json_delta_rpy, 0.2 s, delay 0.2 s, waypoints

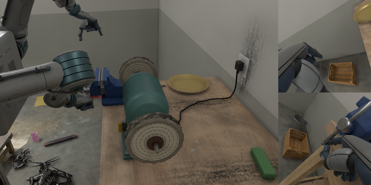R 297 233 837, 15 15 -98, 60 77 21, 0, tips 33 78 95, 29 112 115, 5 29 74, -8 26 68, -19 29 65. L 346 489 1122, 0 0 -100, -88 -47 0, 65, tips 15 10 122, 16 -103 119, 6 -37 88, -8 -32 80, -19 -33 75. Camera 451 -680 1444, 9 86 -50, 99 -12 -3

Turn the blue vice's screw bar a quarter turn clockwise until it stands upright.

{"right": {"position": {"x": -1.8, "y": 0.1, "z": 1.4}, "rotation": {"roll": -0.1, "pitch": -0.2, "yaw": 0.6}, "thumb": {"thumb_x": 0.0, "thumb_y": 0.2, "thumb_z": -0.3}, "index": {"index_x": 2.9, "index_y": -3.0, "index_z": 0.1}, "middle": {"middle_x": -0.1, "middle_y": -0.4, "middle_z": 0.9}, "ring": {"ring_x": -0.5, "ring_y": -0.1, "ring_z": 1.0}, "little": {"little_x": 0.9, "little_y": 0.2, "little_z": 0.3}}, "left": {"position": {"x": 24.6, "y": 16.4, "z": -14.2}, "rotation": {"roll": 6.5, "pitch": 4.2, "yaw": -6.4}, "thumb": {"thumb_x": 0.0, "thumb_y": -0.3, "thumb_z": 0.1}, "index": {"index_x": 0.5, "index_y": -0.1, "index_z": 0.5}, "middle": {"middle_x": -0.1, "middle_y": 0.3, "middle_z": -0.7}, "ring": {"ring_x": -0.2, "ring_y": 0.0, "ring_z": -1.8}, "little": {"little_x": 1.5, "little_y": 0.8, "little_z": -3.1}}}
